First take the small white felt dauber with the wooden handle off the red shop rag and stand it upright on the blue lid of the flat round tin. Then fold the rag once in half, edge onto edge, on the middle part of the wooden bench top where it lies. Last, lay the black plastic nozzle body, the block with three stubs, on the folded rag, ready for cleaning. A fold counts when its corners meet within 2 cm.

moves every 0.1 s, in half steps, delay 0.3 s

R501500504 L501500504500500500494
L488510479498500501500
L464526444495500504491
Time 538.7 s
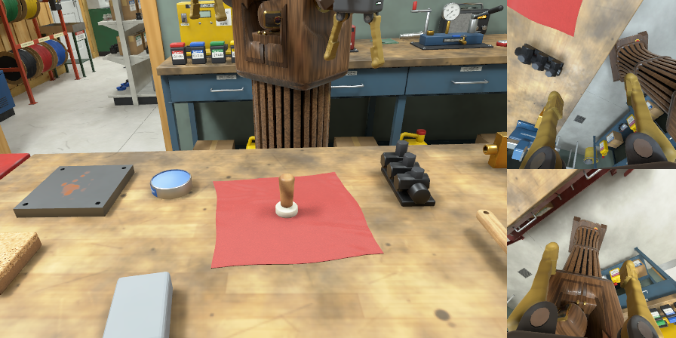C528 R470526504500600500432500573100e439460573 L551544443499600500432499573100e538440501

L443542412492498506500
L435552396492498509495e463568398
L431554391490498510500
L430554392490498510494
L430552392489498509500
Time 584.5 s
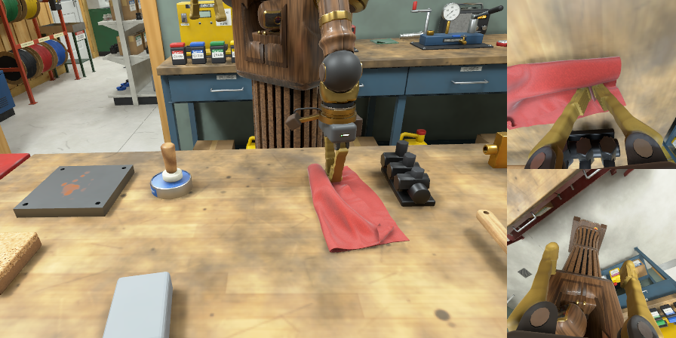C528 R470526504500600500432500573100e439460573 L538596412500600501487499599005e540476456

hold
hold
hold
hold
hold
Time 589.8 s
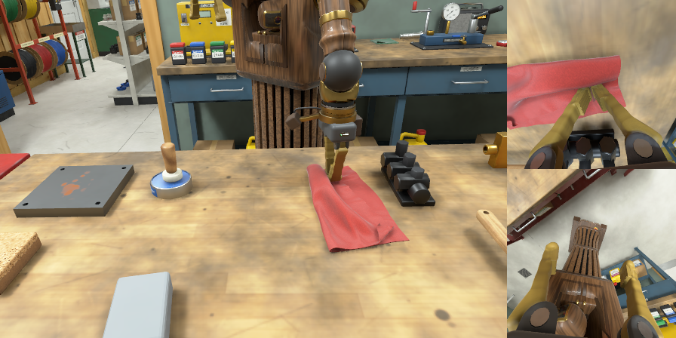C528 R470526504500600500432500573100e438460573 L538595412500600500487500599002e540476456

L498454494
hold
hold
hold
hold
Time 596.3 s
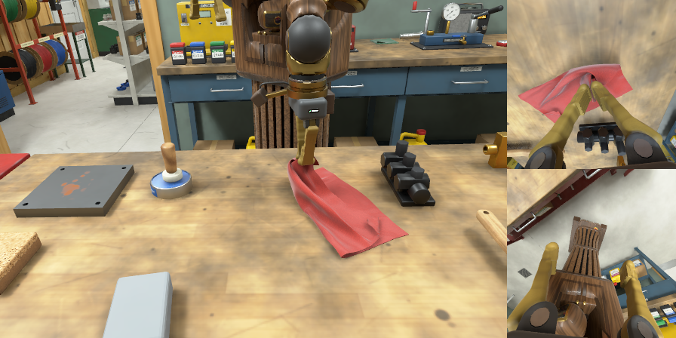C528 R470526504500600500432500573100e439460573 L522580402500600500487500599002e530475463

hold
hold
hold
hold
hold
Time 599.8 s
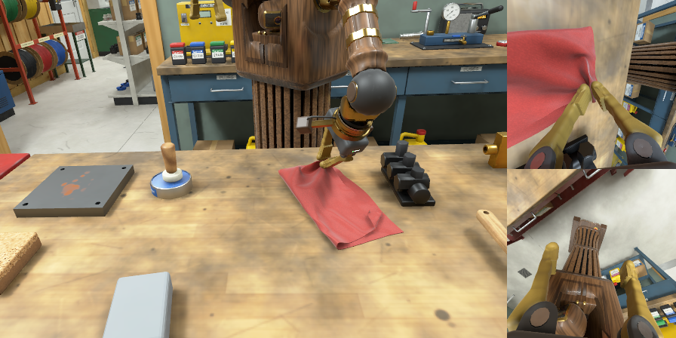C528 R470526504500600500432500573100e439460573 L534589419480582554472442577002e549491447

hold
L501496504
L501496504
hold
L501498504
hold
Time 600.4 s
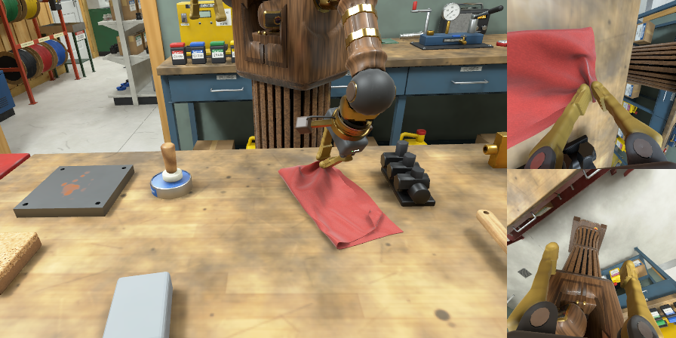C528 R470526504500600500432500573100e439460573 L534589419480582554472443577002e549491447

hold
hold
hold
hold
hold
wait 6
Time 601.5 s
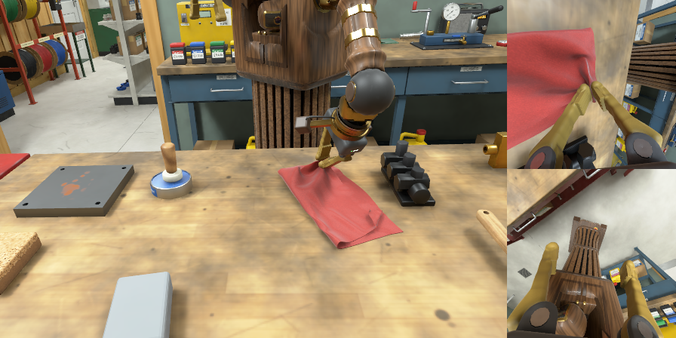C528 R470526504500600500432500573100e439460573 L534589419480582554472443577002e549491447

hold
hold
hold
hold
hold
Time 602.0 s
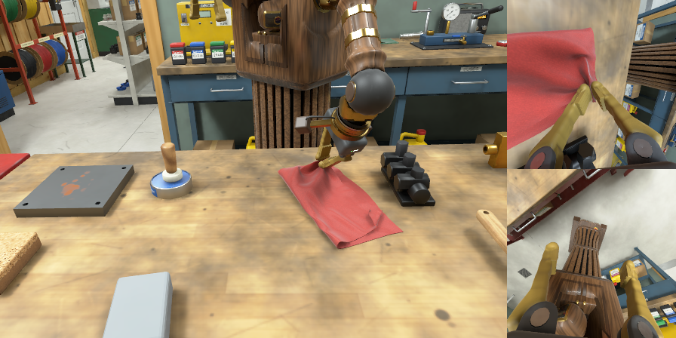C528 R470526504500600500432500573100e439460573 L534589419480582554472443577002e549491447

hold
hold
hold
hold
hold
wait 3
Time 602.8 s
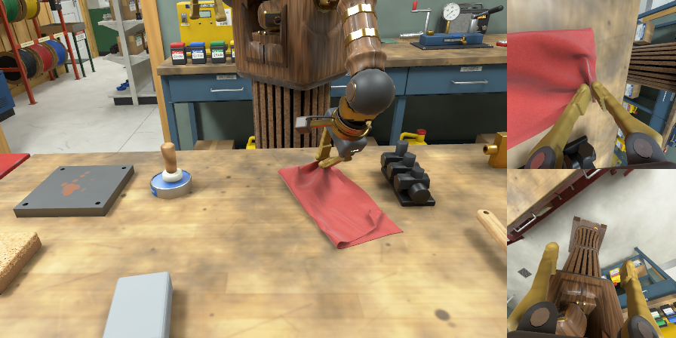C528 R470526504500600500432500573100e439460573 L534589419480582554472443577002e549491447

hold
hold
hold
hold
hold
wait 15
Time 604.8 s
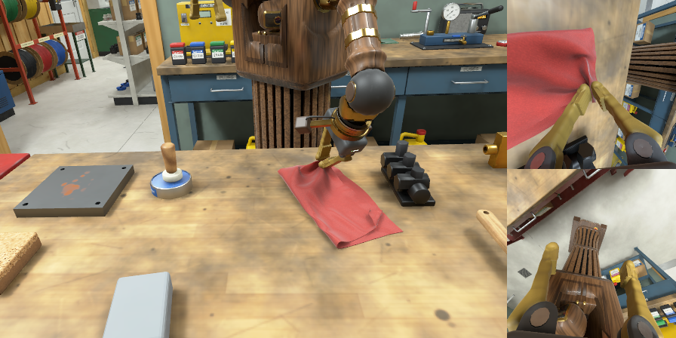C528 R470526504500600500432500573100e439460573 L534589419480582554472443577002e549491447

hold
hold
hold
hold
hold
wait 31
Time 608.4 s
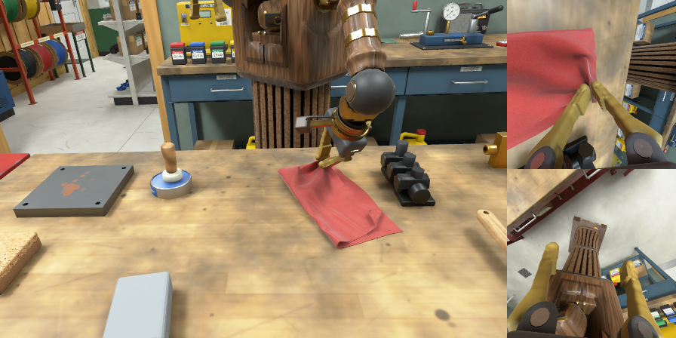C528 R470526504500600500432500573100e439460573 L534589419480582554472442577002e549491447

hold
hold
hold
hold
hold
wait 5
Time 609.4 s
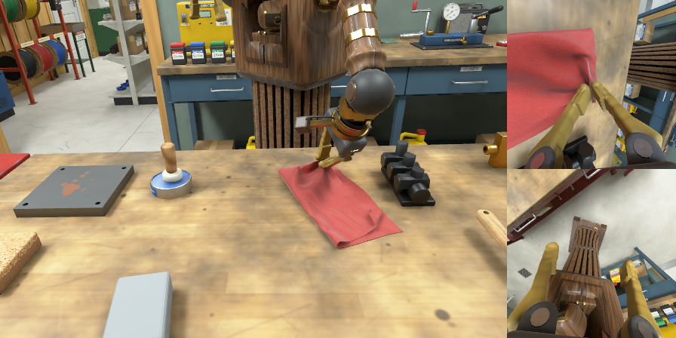C528 R470526504500600500432500573100e439460573 L534589419480582554472443577002e549491447

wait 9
L507508505493502498500
L509518505485504494500
L512526505479506494500
L511528504475506492500
L510522502467506488500
L508514501459504485500e445478527
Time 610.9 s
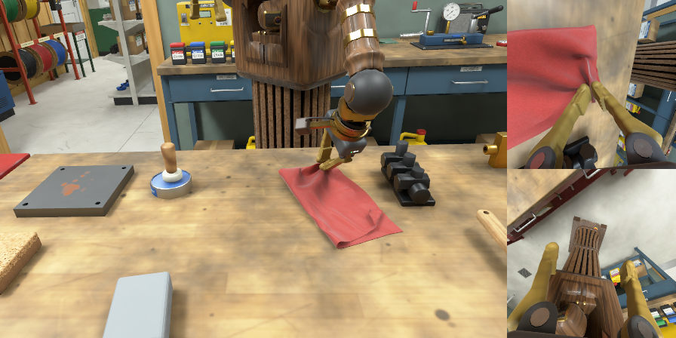C528 R470526504500600500432500573100e439460573 L534591419482584550472446580002e548490448

L507506499450504484500e438468535
L507504496448504484500
L507504496448504484500
L509504498450504484500
L505502503465502490500
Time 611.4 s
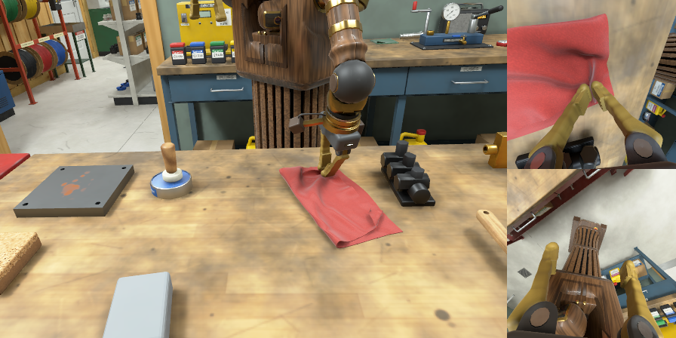C528 R470526504500600500432500573100e439460573 L535595419491596526472472592002e542483452

L503500510482500494510
L501500514493500498500
L500498516497500500517
L500496518
L500498518500500500512
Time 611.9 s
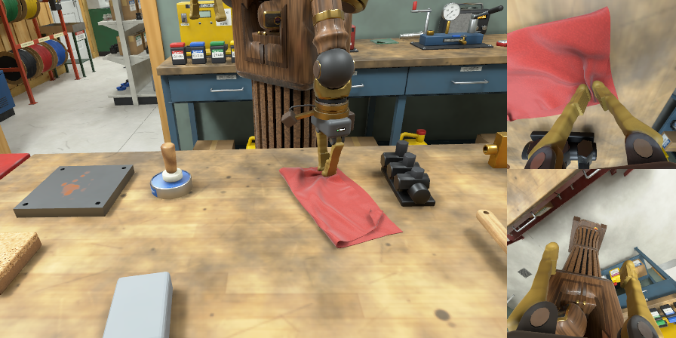C528 R470526505500600500432500573100e439460573 L536596419499600501472499596006e537474459

hold
hold
hold
hold
hold
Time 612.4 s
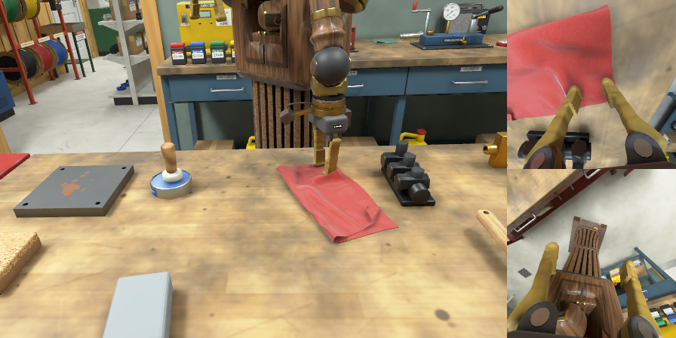C528 R470526504500600500432500573100e439460573 L535595422500600500473500596034e537472460

L506478498
L508458491500500500496
L516450472
L524458457
L522474461
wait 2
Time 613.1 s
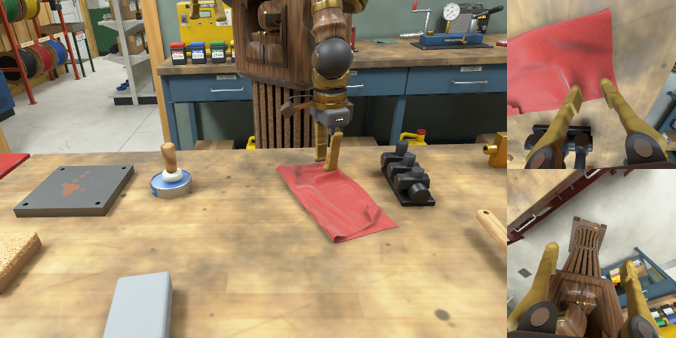C528 R470526504500600500432500573100e439460573 L536591420500600500473500596030e537470462

hold
hold
hold
hold
hold
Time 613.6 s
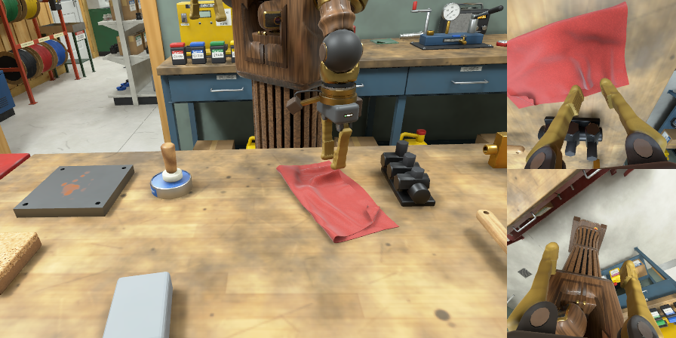C528 R470526505500600500432500573100e439460573 L538588415500600500473500596030e538469461

hold
hold
L506498501
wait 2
L516492469496478498500
L526488437493456495500e459556487
L534486412492440494500e454574481
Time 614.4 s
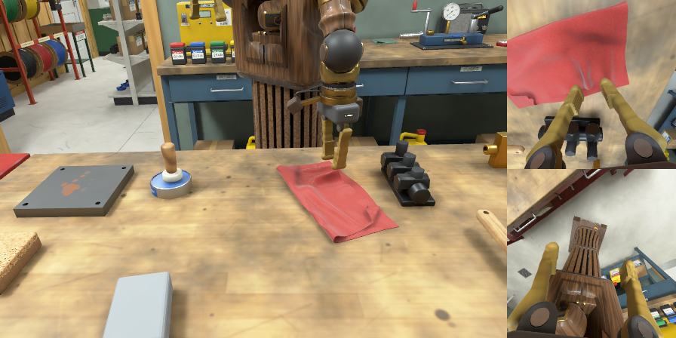C528 R470526504500600500432500573100e439460573 L538588415500600500473500596030e538469461

L535488407491436492505
L535492407489436493500
L535496407488434492508
L536502405488434492500
L536508411489438493500
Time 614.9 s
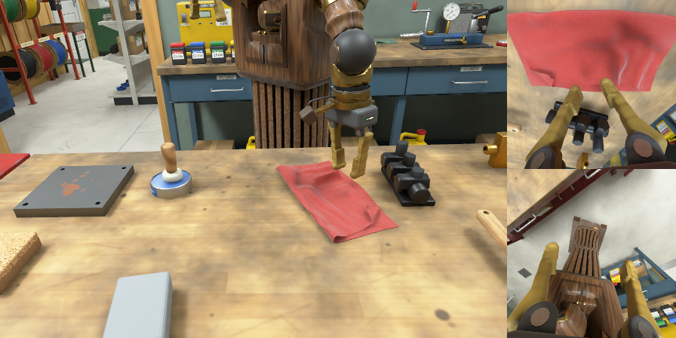C528 R470526504500600500432500573100e438460573 L543586400504600497442505582035e535476459

L527506439493456495500
hold
hold
hold
hold
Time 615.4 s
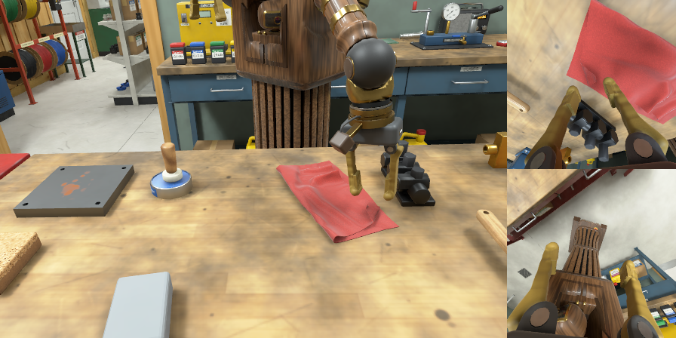C528 R470526504500600500432500573100e438460573 L549587382512599494415513551040e534491453

hold
L501516504
L499530506
L501538504
L503532503
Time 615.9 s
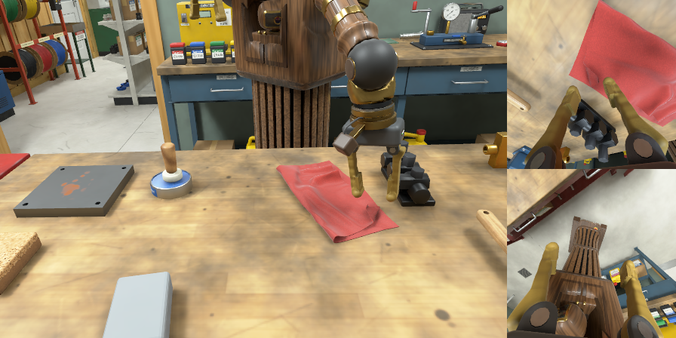C528 R470526504500600500432500573100e438460573 L549587382512599494414513549040e535493452

L507520502
L511510501498500501490
L514504499
L514500499498500501481
L513500497
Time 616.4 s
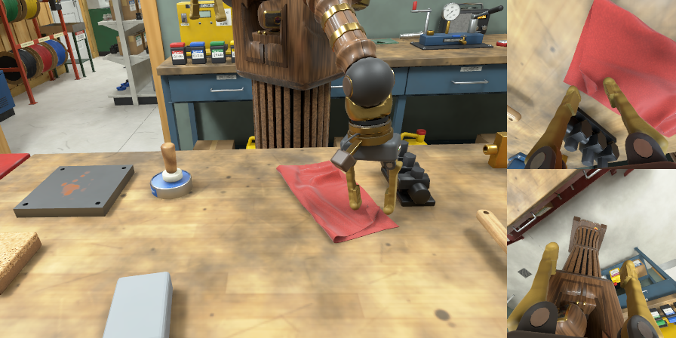C528 R470526504500600500432500573100e438460573 L549594382512599494414513549040e535497451

L513500497500500500490
L514500499
L514502499
L513500500
hold
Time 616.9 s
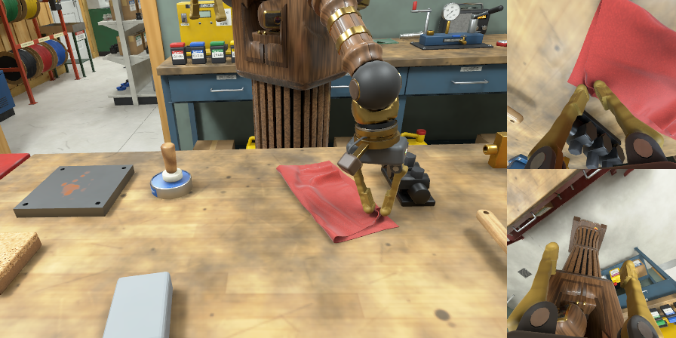C528 R470526504500600500432500573100e438460573 L551595380512599494414513549010e537498450

hold
L502498506498500501490
hold
hold
L503496503
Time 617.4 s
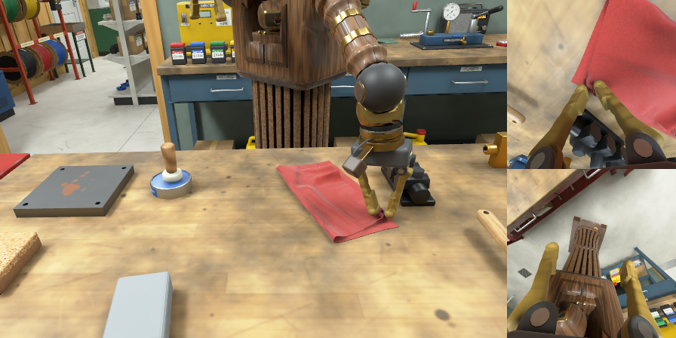C528 R470526504500600500432500573100e438460573 L553595380512599494414513549010e538499449

L503492503
L507478502
L510466500
L508468501
L508480504
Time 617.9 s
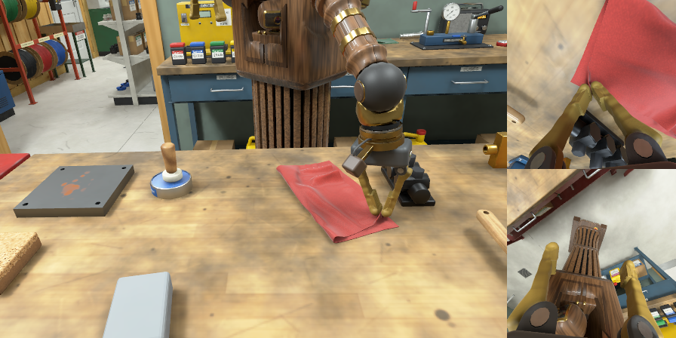C528 R470526504500600500432500573100e438460573 L553595380512599493414513549001e538499449

hold
hold
hold
hold
hold
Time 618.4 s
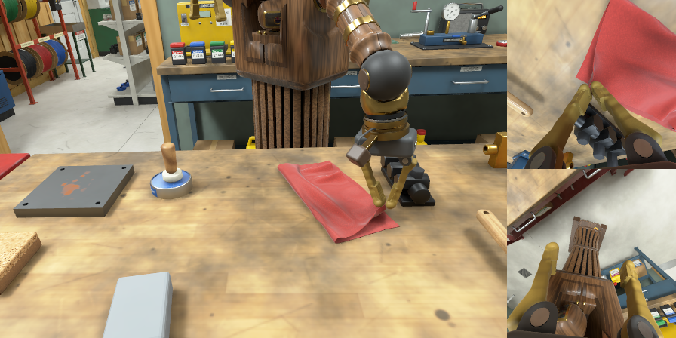C528 R470526504500600500432500573100e438460573 L554591379511599493414513549001e539496450

L501498504
L501498504500500500500e492542496
hold
hold
hold
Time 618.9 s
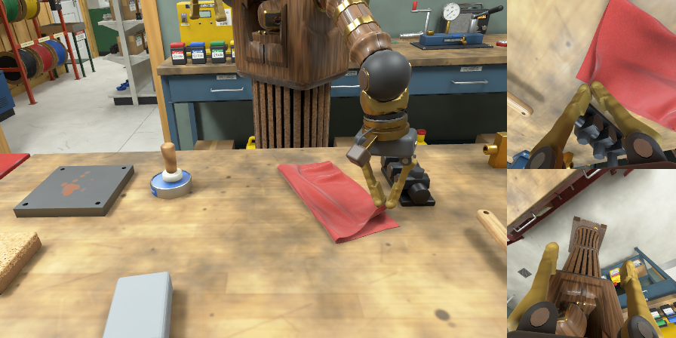C528 R470526504500600500432500573100e438460573 L554591379512599493414513549001e539496450

hold
hold
hold
hold
hold
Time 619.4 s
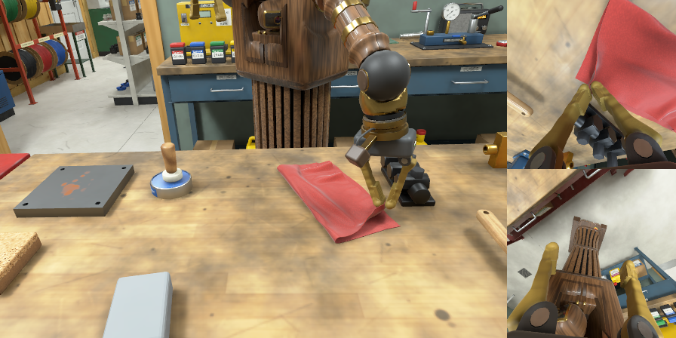C528 R470526504500600500432500573100e438460573 L553591379512599494414513549001e538497450

hold
hold
hold
hold
hold
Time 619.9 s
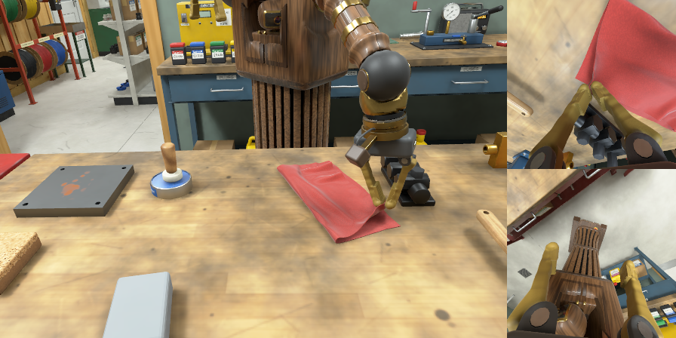C528 R470526504500600500432500573100e438460573 L553591379512599493414513549001e538497450

hold
hold
hold
L502490490
L505486478
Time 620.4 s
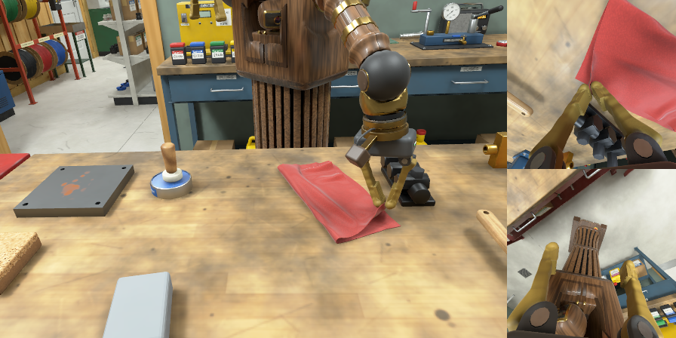C528 R470526504500600500432500573100e438460573 L554591379512599494414513549001e538497450

L510498468
L514514470
L514518483
hold
hold
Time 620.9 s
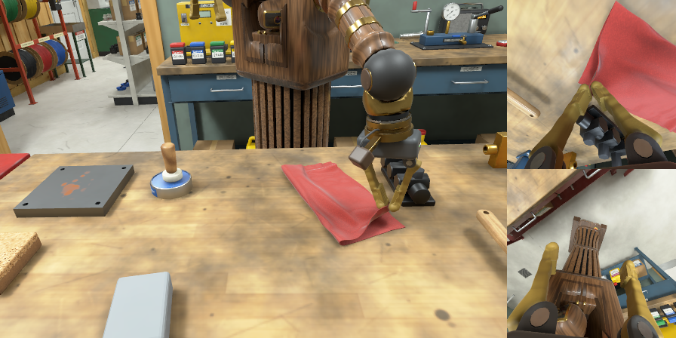C528 R470526504500600500432500573100e438460573 L554589376512599494414513549001e540499449

hold
hold
hold
L502496506
hold
hold
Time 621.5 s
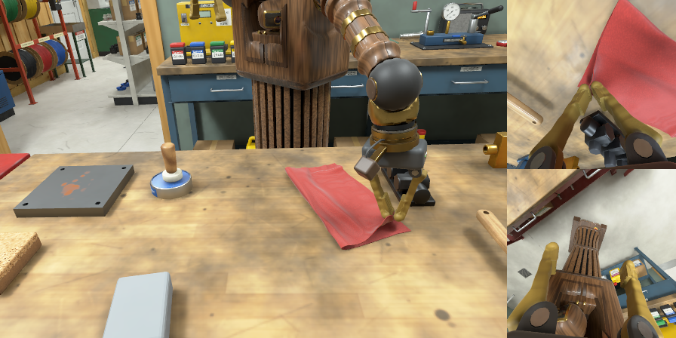C528 R470526504500600500432500573100e438460573 L555592373512599494414513549002e543504447

hold
hold
hold
hold
hold
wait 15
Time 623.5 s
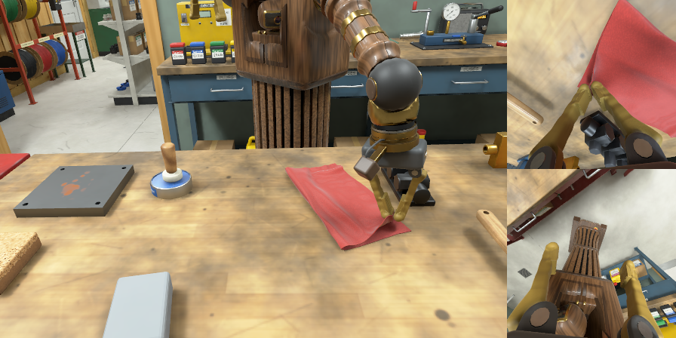C528 R470526504500600500432500573100e438460573 L555592373512599494414513549002e543504447

hold
hold
hold
hold
hold
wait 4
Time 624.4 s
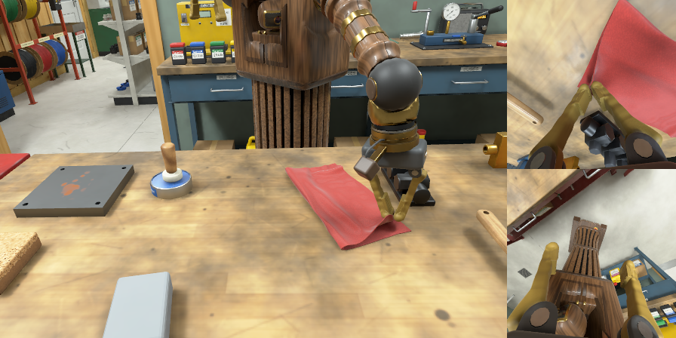C528 R470526504500600500432500573100e438460573 L555592373512599494414513549001e543504447

hold
hold
hold
hold
hold
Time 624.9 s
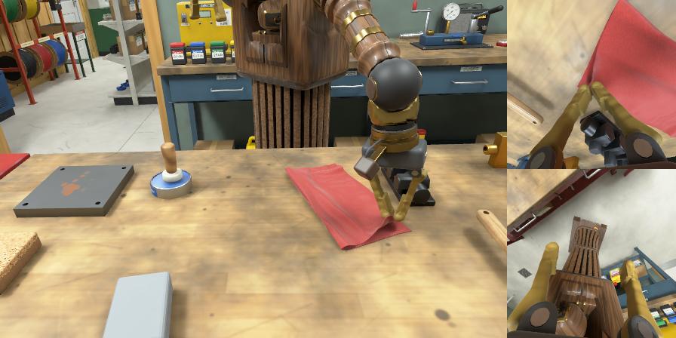C528 R470526504500600500432500573100e438460573 L555592373512599494414513549001e543504447

hold
hold
hold
hold
hold
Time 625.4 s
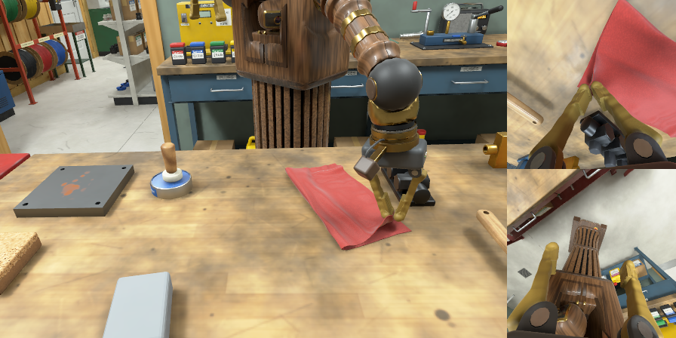C528 R470526504500600500432500573100e438460573 L555592373512599494414513549002e543504447

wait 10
L514508507
L524516507
L533512502
L533502496500500500520
L524494498
hold
hold
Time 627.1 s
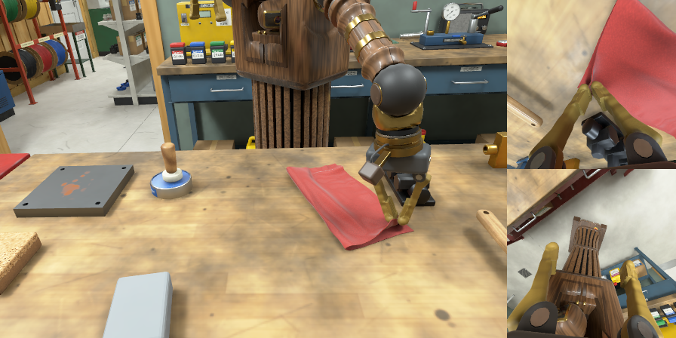C528 R470526504500600500432500573100e438460573 L557594373512599494414513549002e545506446

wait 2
L504498507
L505498506
L509498505
L511496504
L511494504
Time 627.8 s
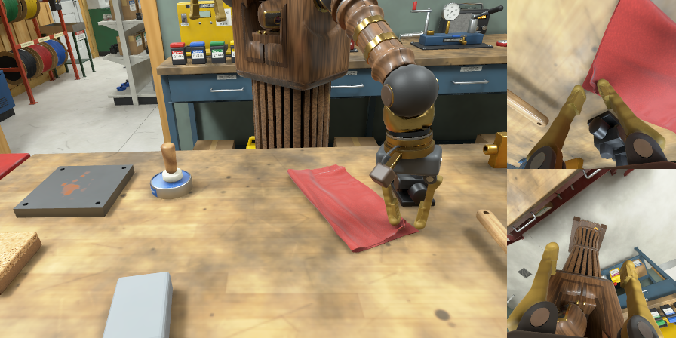C528 R470526504500600500432500573100e438460573 L560594371512599494414514549022e547507445

L511492504
L511490504
L514490504
L514490504
L514492504
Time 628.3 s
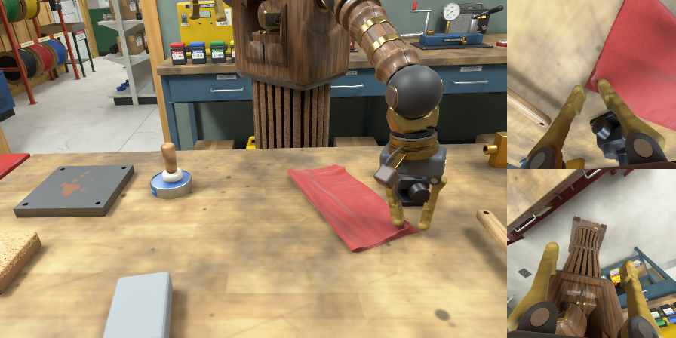C528 R470526504500600500432500573100e438460573 L562594370512599494414513549022e549508445

L515496503
L515500503
L518502503
L517502504
L517502504
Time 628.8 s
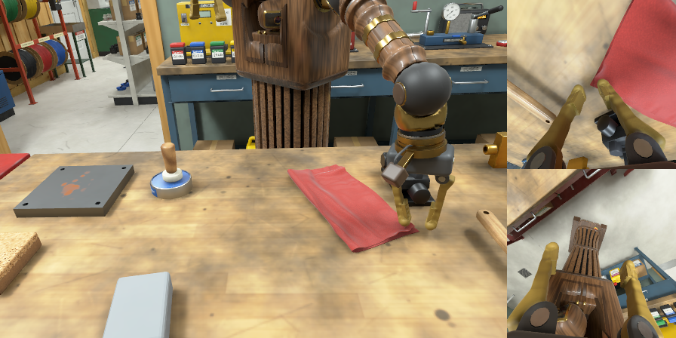C528 R470526504500600500432500573100e438460573 L564593369512599494414513549022e551508444

L515498506
L515490506
L510480510
L505466512
L499456514
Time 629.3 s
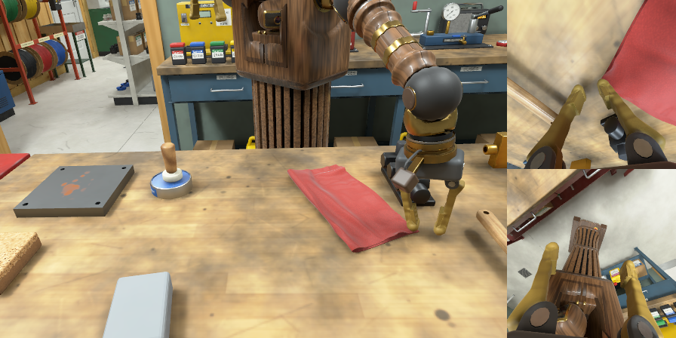C528 R470526504500600500432500573100e438460573 L567594367512599494414513549022e555512443

L496462514
hold
hold
hold
L503456526501486504514
